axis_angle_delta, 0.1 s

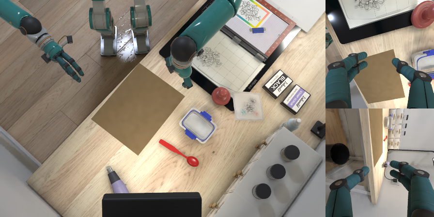R 556 -145 811, 74 63 -24, 15 20 97, 45, tips 0 -32 145, 12 30 146, -12 30 146. L 594 209 857, -6 4 -100, 89 46 -4, 54, tips 0 36 145, 12 -35 147, -12 -35 147. Camera 1041 71 1995, -28 6 -96, 8 100 4

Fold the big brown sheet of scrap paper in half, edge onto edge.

right position: 1.0 -0.3 -1.6; rotation: 0.75 -0.43 -0.50 7.0; gripper: 4.5; thumb: 0.0 0.0 0.0; index: 0.0 0.0 0.0; middle: 0.0 0.0 0.0
left position: 0.6 -0.9 -0.7; rotation: 0.05 -0.03 1.00 9.0; gripper: 5.5; thumb: 0.0 0.0 0.0; index: 0.0 0.0 0.0; middle: 0.0 0.0 0.0
